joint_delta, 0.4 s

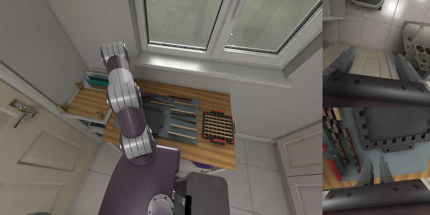R joints 63 42 22 93 1 23 -64, 241 -543 97, 0 1 -100, 0 100 1, 18. L joints -5 18 22 115 0 26 5, 383 157 204, 0 0 -100, 0 100 0, 94. Torso joints 783. Base. Head -80 58. Camera -46 -70 844, 9 -52 -85, -98 -18 0

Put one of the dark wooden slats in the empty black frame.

R550618461363490551460500 L501501500500500500499500 B500500500
